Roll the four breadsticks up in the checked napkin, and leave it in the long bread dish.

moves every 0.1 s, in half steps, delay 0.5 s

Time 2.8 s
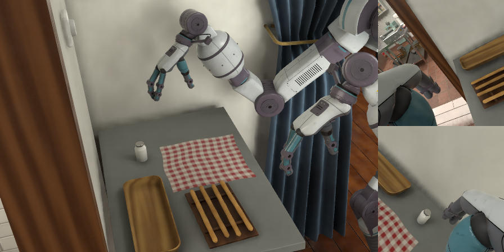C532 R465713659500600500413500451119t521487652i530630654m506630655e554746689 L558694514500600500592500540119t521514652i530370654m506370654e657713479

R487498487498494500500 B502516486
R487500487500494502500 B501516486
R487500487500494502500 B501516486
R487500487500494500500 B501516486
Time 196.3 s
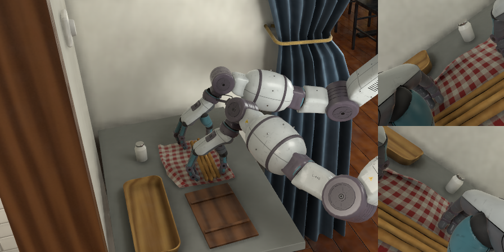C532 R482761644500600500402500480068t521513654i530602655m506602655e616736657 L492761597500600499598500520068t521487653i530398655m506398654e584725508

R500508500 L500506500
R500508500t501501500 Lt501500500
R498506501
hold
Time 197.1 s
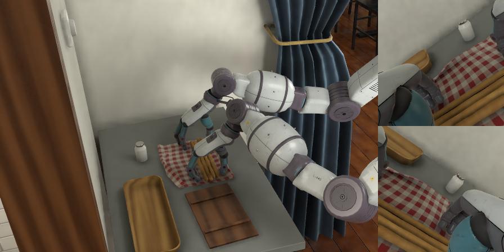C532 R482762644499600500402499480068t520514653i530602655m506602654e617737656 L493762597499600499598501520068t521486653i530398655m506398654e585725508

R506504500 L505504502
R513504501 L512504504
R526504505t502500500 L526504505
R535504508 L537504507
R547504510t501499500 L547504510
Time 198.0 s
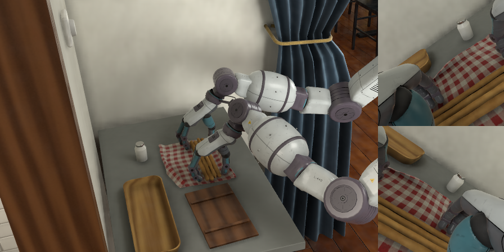C532 R485762645499600500402499480066t522515653i530602655m506602654e619738658 L495762597499600499598501520066t522485653i530398655m506398654e586727508

R553504510 L553506510
R545506511t499497501 L546506508
R538506509 L539506507
R528506506 L528506506t499502500
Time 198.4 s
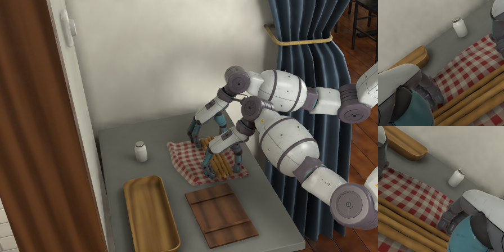C532 R496762647498600500402498481066t522515653i530602655m506602654e629743661 L506762600499600499598502520067t522485653i530398655m506398654e590731507

R520506503 L519506506
Rt500498500 L510506503
R503506501 Lt500502499
hold
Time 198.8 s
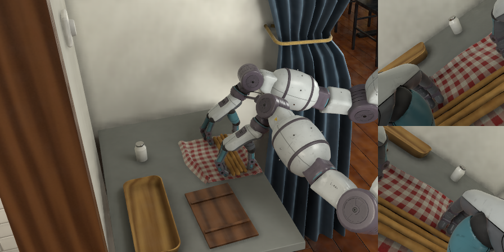C532 R507762649498600500402498481067t522514653i530602655m506602654e639746665 L518762602499600500598501520067t522486654i530398655m506398654e595735506

hold
Rt500499499
hold
hold
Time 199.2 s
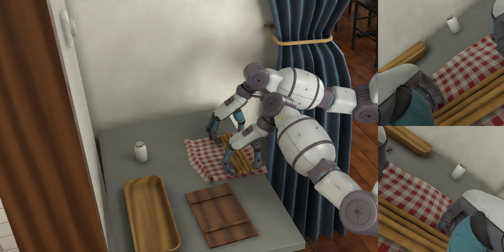C532 R512762650499600500402499481068t521513654i530602655m506602654e643747667 L522762603499600500598501520067t521486654i530398655m506398654e596737507

hold
R500504500500500500500 L500504500500500500500t501501501
R503502501502500495500 L503502501500500496500
R504502500501500491500t500500501 L505502502501500491500
R507504502t500501501 L510502503t500499500
R511506502501498497500 L516504503
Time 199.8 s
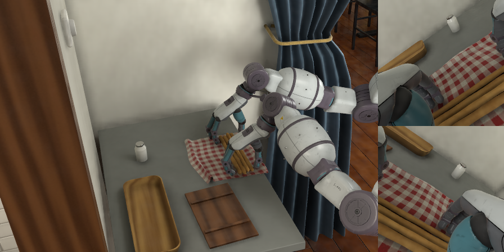C532 R512762650499600500402499481069t521513653i530602655m506602654e643747667 L522762603499600500598501520068t521487653i530398655m506398654e596737507

R517506504t500501500 L520506503t500497500i500502500m500501500
R517504504 L521504505t500494500i500505500m500503500
R514504503 L517504504t500493500i500506500
R510504503i499499500 L512504504m500503500
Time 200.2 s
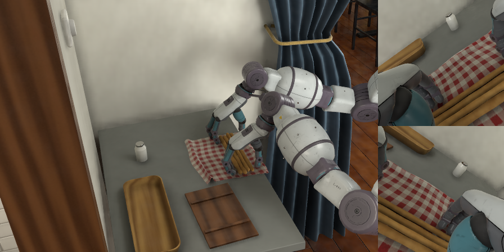C532 R512762650502600500402502481069t521512653i530602655m506602654e642746667 L523762603503600500598498520070t522488654i530397655m506398654e596737507

R505504502 L510504503t500504500i500498500m500498500
Li500496500m500497500
hold
R500504500i500499500 Li500497500
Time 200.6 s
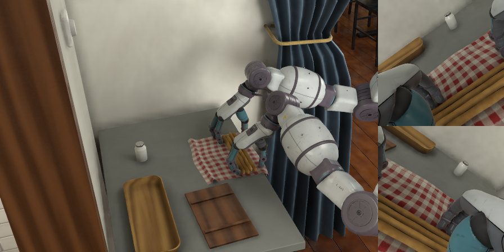C532 R516762651502600501402502480068t521514653i530603655m506603654e644746668 L527762604502600500598498520064t522484654i530399655m506400654e598738507

hold
Li500498500
Ri501499500
Rm500499500
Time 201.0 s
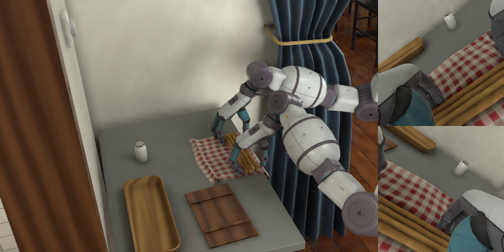C532 R517762651502600501402502480068t521514653i529603655m506603654e645746669 L529762604502600500598498520066t522485654i530399655m506399654e599739508

hold
hold
hold
hold
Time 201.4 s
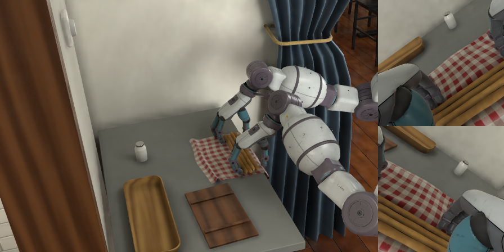C532 R517762651502600501402502480068t521514653i529602654m506603654e645746669 L529762604502600500598498520068t522486654i530397655m506398654e599739508

R498504501 L497504499
R496504500 L493504498
R490504497m500500501 L489504498
R483504496 L482504498
R477506496 L477504496i501500500
R474506495 L473506495
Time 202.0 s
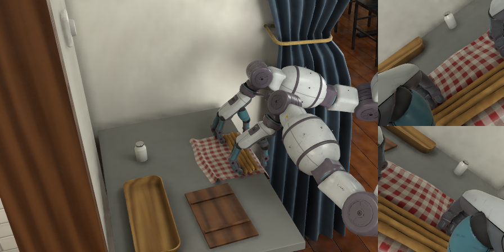C532 R517762651502600501402502480068t521514653i530602654m506602654e645746669 L529762604502600500598498520068t522486654i530397655m506398654e599739508

R474506495i500501500m500503500 L470506494
R473506495 L470504494i500499500
R470506494 L467504493
R468504495m500503501 L466504494
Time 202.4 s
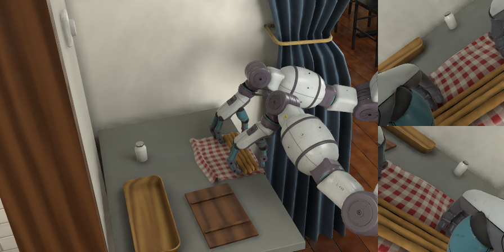C532 R515761651502600501402502480067t521514653i530601654m506601655e644746668 L527762604502600500598498520068t522486654i530397655m506398654e598738508

R467504493i499502501 L464506495
R465506492 L461506493
R462506491 L460504491i499498501m500499501
R463506493i500502500m500502500 L459504492
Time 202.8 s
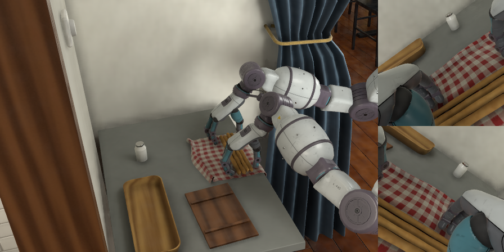C532 R510762650502600501402503480067t521514653i530601654m506601654e639745667 L521762603502600500598498520067t522486654i531398654m506398654e596737508

R464506495 L459506492
R466506494 L463506493i500499500m500499500
R472506494 L469506492
R479506495 L478506493
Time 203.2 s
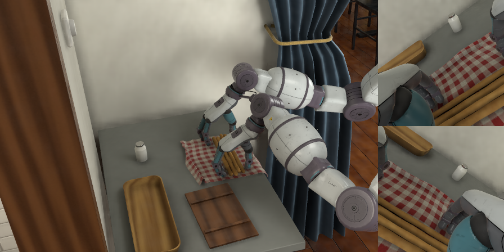C532 R503761648502600501402502480068t521514653i529602655m506602655e633743665 L514762601503600500598498520067t522486654i530399654m506398654e594734509

R488506496i501502499 L486506497
R493506498m499500500
hold
R498504501m500500501
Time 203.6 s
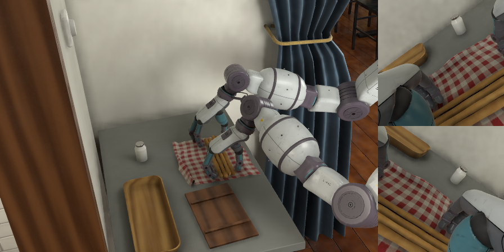C532 R496761647502600501402503480069t521514653i529602655m506603655e626740662 L505762600502600500598498520068t522486654i529398655m506398655e591732510

L497504499
R498500501t500503500i500496501m501498501 L497500499t500497500i501502500m500503500
R498492501t500506500i500492501m500494500 L498494501t500494500i500506500m500507500
R500482500t500510500i500489501m500491500 L498482501t500491500i500510500m500510500
